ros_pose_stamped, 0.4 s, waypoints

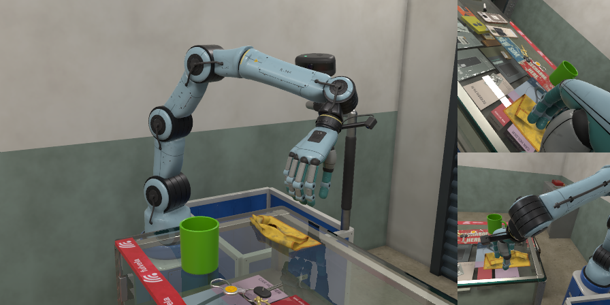R 100 608 988, 1 0 -100, 94 34 1, 46, tips 18 24 148, 25 87 149, 5 88 149, -15 88 145, -33 90 130. Camera 804 1464 1370, -46 -85 -25, -88 48 0
pose: {position: {x: 0.1002, y: 0.6080, z: 0.9880}, orientation: {x: 0.575, y: 0.818, z: 0.004, w: 0.004}}
gripper: {position: 0.0456}
thumb: {thumb_x: 0.0180, thumb_y: 0.0240, thumb_z: 0.1481}
index: {index_x: 0.0251, index_y: 0.0872, index_z: 0.1494}
middle: {middle_x: 0.0048, middle_y: 0.0876, middle_z: 0.1494}
ring: {ring_x: -0.0149, ring_y: 0.0882, ring_z: 0.1450}
little: {little_x: -0.0332, little_y: 0.0904, little_z: 0.1303}

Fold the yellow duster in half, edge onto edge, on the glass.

pose: {position: {x: 0.1017, y: 0.6088, z: 0.9871}, orientation: {x: 0.559, y: 0.829, z: 0.004, w: -0.002}}
gripper: {position: 0.0477}
thumb: {thumb_x: 0.0180, thumb_y: 0.0220, thumb_z: 0.1481}
index: {index_x: 0.0251, index_y: 0.0892, index_z: 0.1494}
middle: {middle_x: 0.0048, middle_y: 0.0886, middle_z: 0.1494}
ring: {ring_x: -0.0149, ring_y: 0.0892, ring_z: 0.1450}
little: {little_x: -0.0332, little_y: 0.0924, little_z: 0.1303}
